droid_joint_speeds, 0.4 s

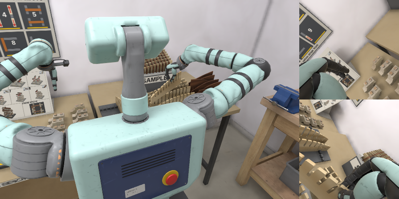R joints 87 105 -73 113 118 -56 18, 486 -360 221, 6 -1 -100, 90 44 4, 2, tips 13 31 104, 17 46 105, 3 45 106. L joints 82 65 -43 109 105 -114 94, 536 202 263, 0 0 -100, -100 0 0, 81, tips 13 10 103, 18 -89 104, 3 -89 105. Torso joints 229. Base. Camera -317 132 658, 77 -36 -52, -40 -92 4

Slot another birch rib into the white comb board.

[-0.12, 0.29, -0.04, 0.23, -0.44, 0.09, 0.63, 1.00, 0.000, 0.000, 0.000, 0.000, 0.000, 0.000, 0.000, 0.000, 0.000, 0.00, 0.00, 0.00, 0.00, 0.00, 0.00, 0.00, 0.00, 0.000, 0.000, 0.000, 0.000, 0.000, 0.000, 0.000, 0.000, 0.000, 0.000, 0.000, 0.000, 0.000]
